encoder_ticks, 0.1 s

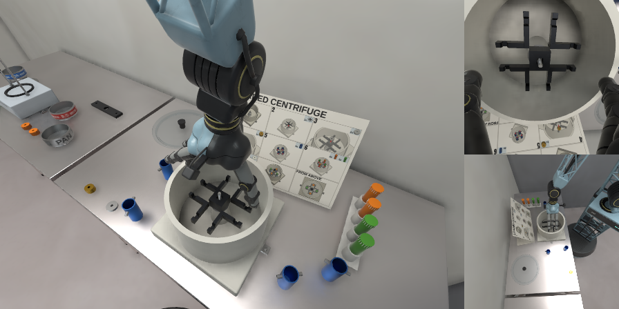R joints 55 19 11 134 3 27 -93, 404 -305 236, 8 5 -100, 69 72 9, 152, tips 0 -92 176, 30 124 158, 0 90 178, -30 123 158. Torso joints 580. Camera 111 -277 640, 66 -13 -74, -18 -98 1
2671,2264,2177,3567,2086,2352,989,152,0,-92,176,30,124,158,0,90,178,-30,123,158,580

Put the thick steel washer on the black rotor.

2654,2245,2177,3574,2090,2361,1016,148,0,-85,176,30,124,158,0,83,178,-30,124,157,580
